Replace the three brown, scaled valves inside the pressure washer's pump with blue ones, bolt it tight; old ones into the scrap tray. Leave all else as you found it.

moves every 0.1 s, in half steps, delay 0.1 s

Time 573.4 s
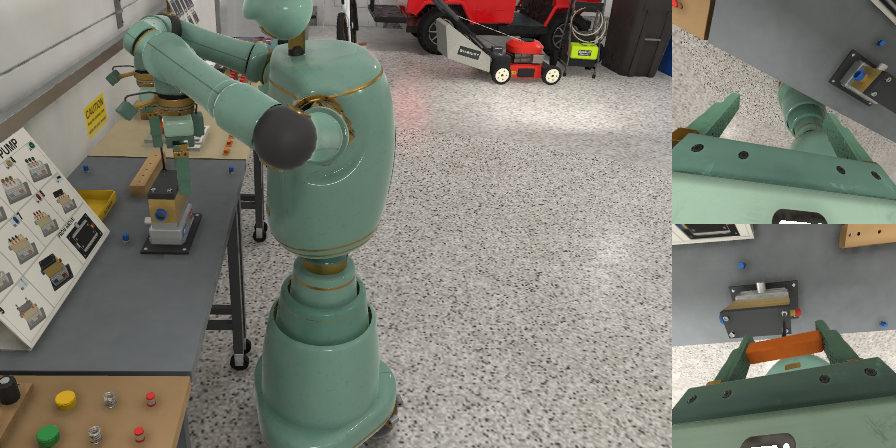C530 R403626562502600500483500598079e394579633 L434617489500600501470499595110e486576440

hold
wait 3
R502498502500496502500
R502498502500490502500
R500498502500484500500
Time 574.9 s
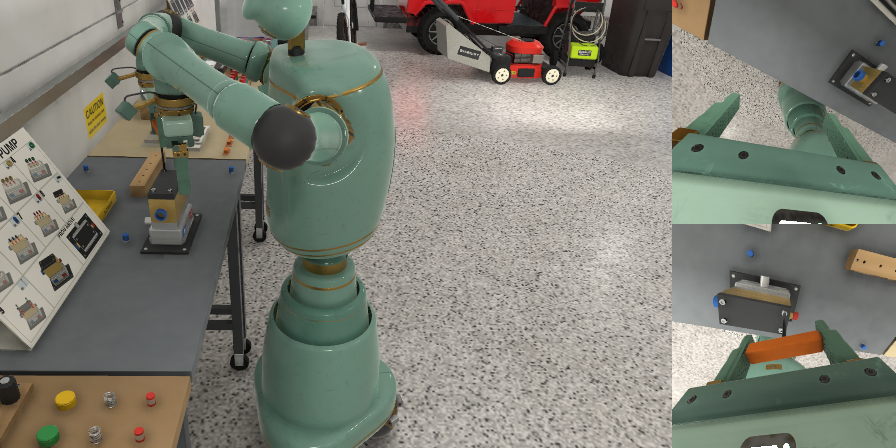C530 R404626562500600501454500589079e394577633 L434617489500600501470499595110e486576440

R500498502500482498500
R500498502500486500500
R502494502
R502492502
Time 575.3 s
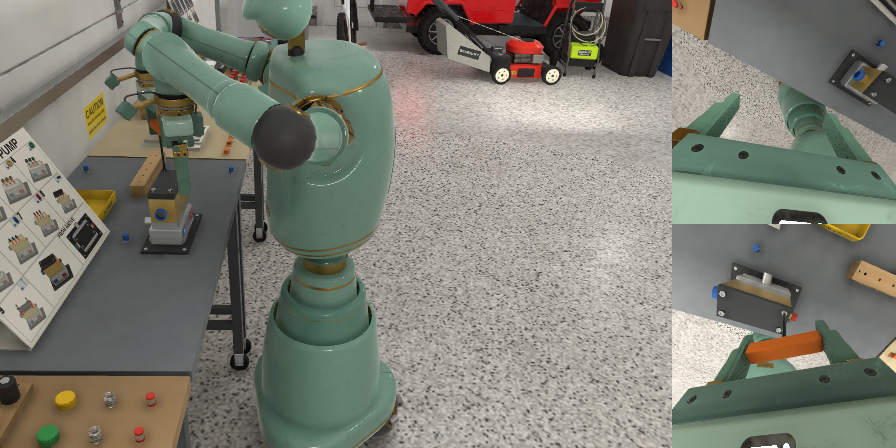C530 R404626562501600500444500583079e395577633 L434617489500600501470499595110e486576440

R502490500
R502494500
R502500500
R500502500
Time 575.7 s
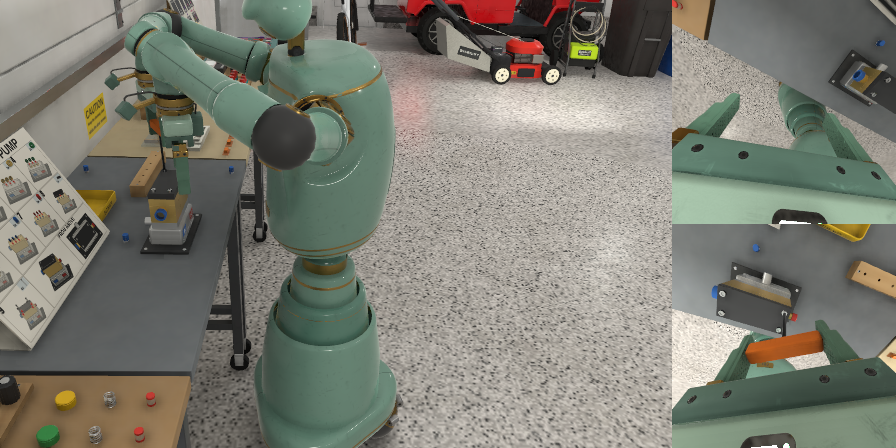C530 R404626562501600501444500583079e395576633 L434617489500600501470499595110e486576440

hold
R500502502
hold
R500500502
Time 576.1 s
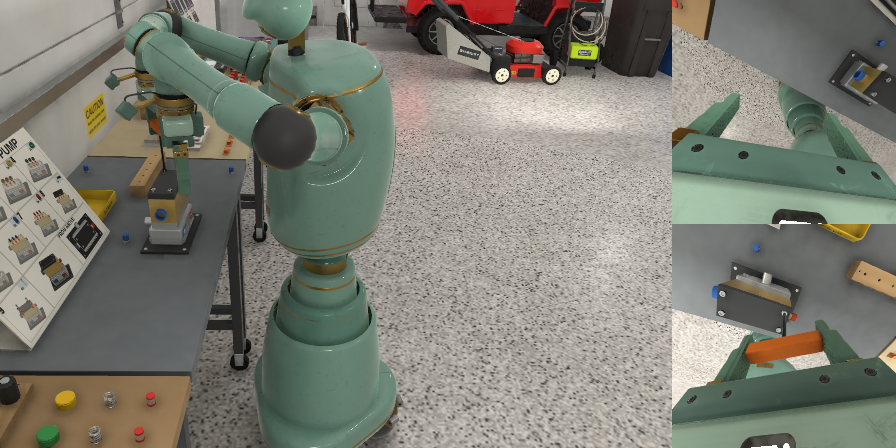C530 R404626562501600500444500583079e395576633 L434617489500600501470499595110e486576440

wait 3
R502502502
R502504502
R500504500502504500500
R500504500502512500500
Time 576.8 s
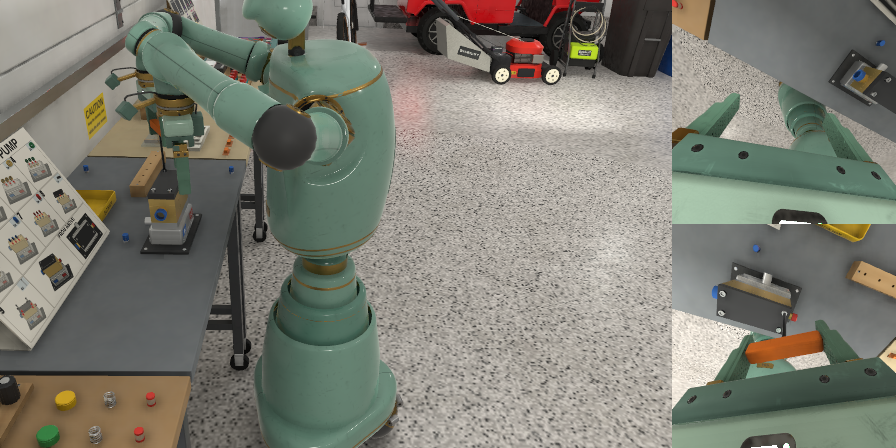C530 R404626562501600500445500583079e395576633 L434617489500600501470499595110e486576440

R500504502500516500500
R500504502500518500500
R502500502500518500500
R502498500502518500500
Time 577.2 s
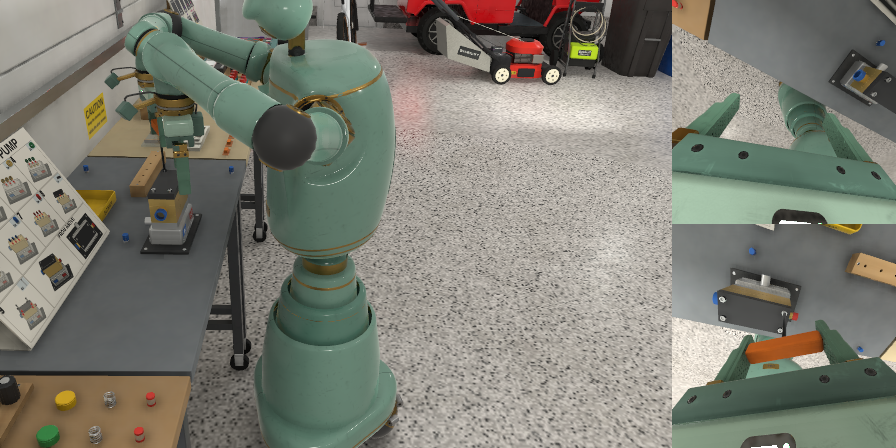C530 R404627562501600500454500589079e394577633 L434617489500600501470499595110e486576440

R502498500502518500500
R502498500500518500500
R502498500500518500500
R500498500500518498500
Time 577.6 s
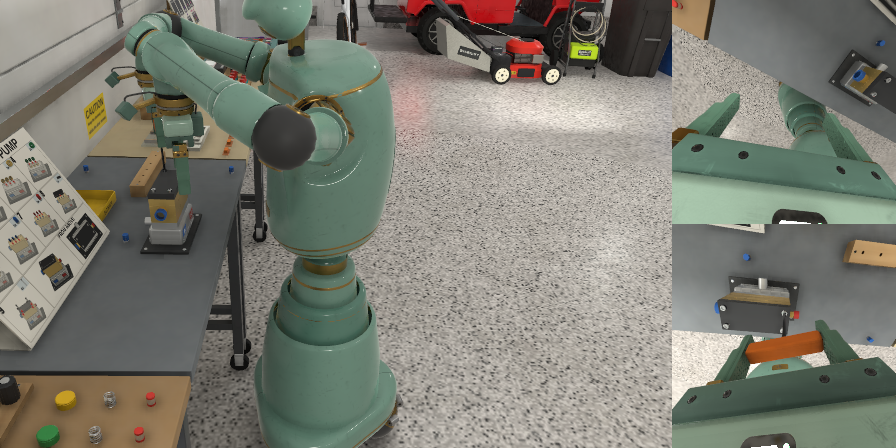C530 R404626562501600501466499594079e394577633 L434617489500600501470499595110e486576440

R500498500500518498500
R502498500500520500500
R502496500500514500500
R502494502498506500500
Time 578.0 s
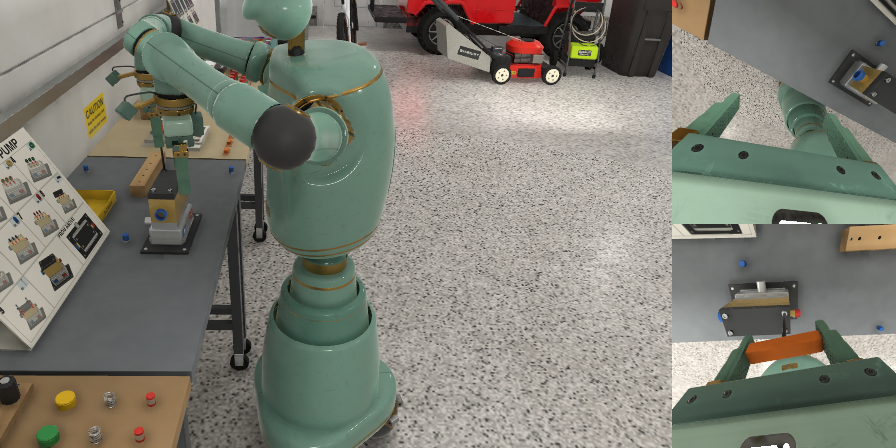C530 R404626562501600501480499598079e394578633 L434617489500600501470499595110e486576440

R502492502
R502488502
R502494500
R502500500
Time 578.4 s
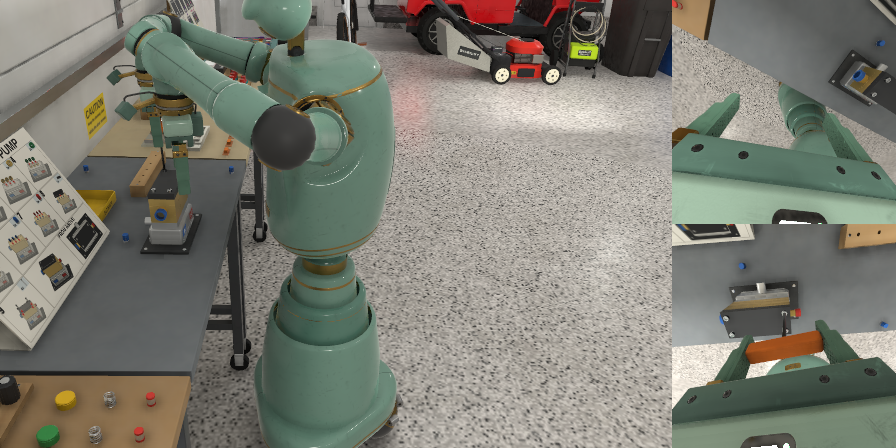C530 R404626562501600500483500598079e394578633 L434617489500600501470499595110e486576440

R502502498
R502504498
hold
R500500500
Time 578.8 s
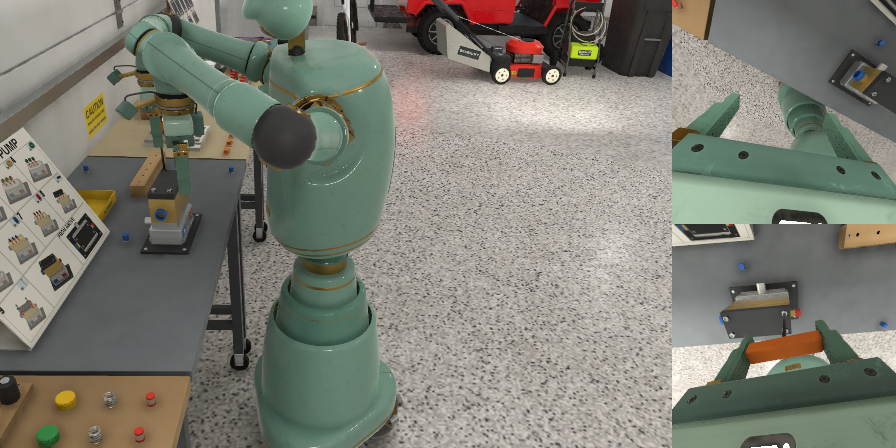C530 R404626562501600501483500599079e394578633 L434617489500600501470499595110e486576440

R498500502
hold
R500498502
R502498500
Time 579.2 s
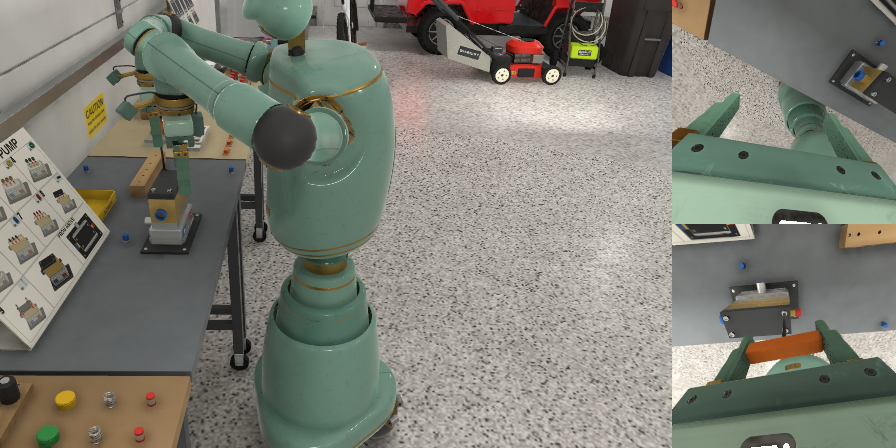C530 R404626562502600500483500598079e394578633 L434617489500600501470499595110e486576440

hold
R504498497
R504500497500496500500
R502500500500488500500
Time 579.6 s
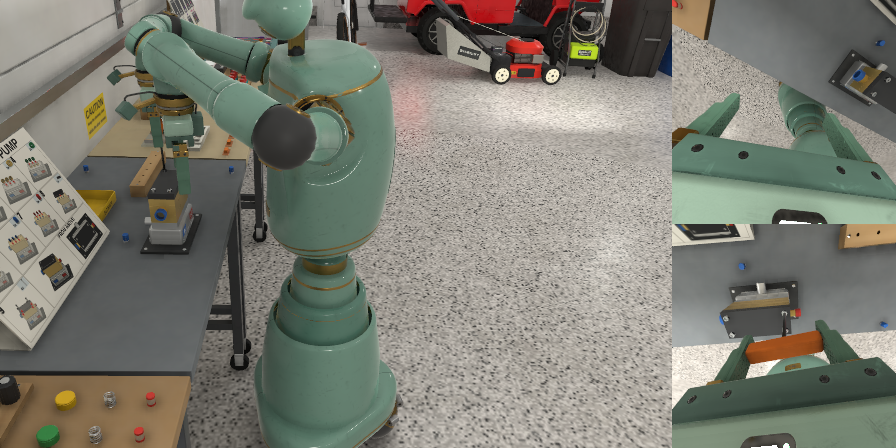C530 R404626562501600501482500598079e394578633 L434617489500600501470499595110e486576440

R500500500500484498500
R500500500500482498500
R502500500500482500500
R502498502500482500500
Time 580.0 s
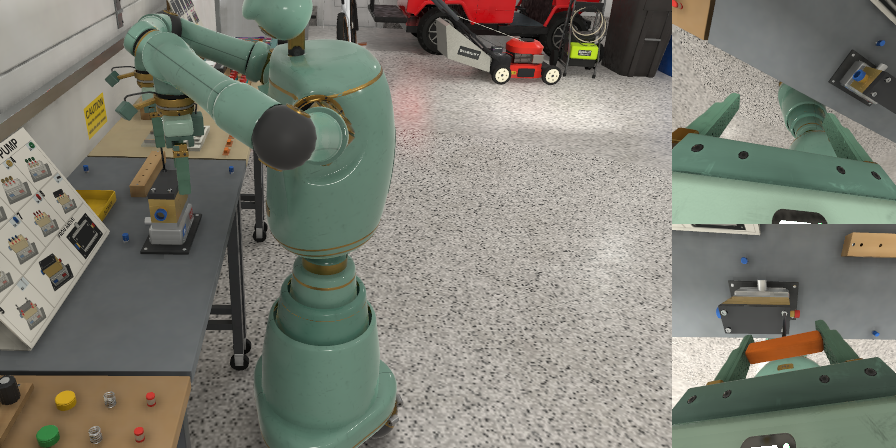C530 R404627562501600501470499596079e394577633 L434617489500600501470499595110e486576440

R500498502500482500500
R500498502500482500500
R500500502500482500500
R500500502500482500500
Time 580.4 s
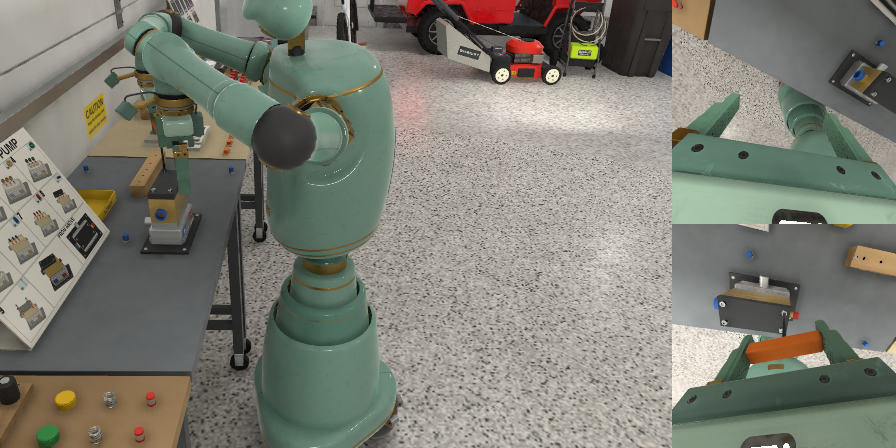C530 R404626562501600501457500590079e394577633 L434617489500600501470499595110e486576440

R500498502500482500500
R500498502500482500500
R500498500500486500500
R500494500
